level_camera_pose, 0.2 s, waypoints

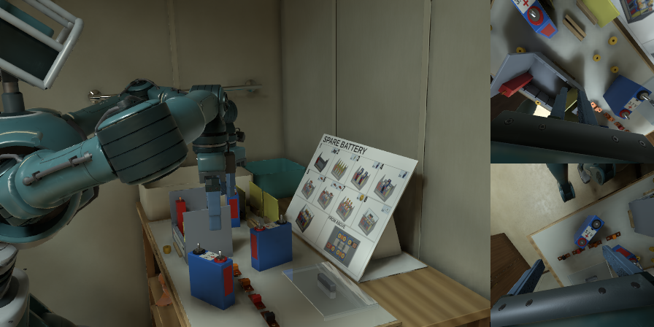R -74 287 813, -1 100 0, -13 0 99, 110. L -65 347 1143, 0 100 -1, 74 -1 -67, 20. Base. Camera 1289, -1 23 97, 100 5 0
R482572453499600500487500599110 L484587536500600499574499433020 B500500500

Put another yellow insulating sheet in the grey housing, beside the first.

L493588545500600500591500458020
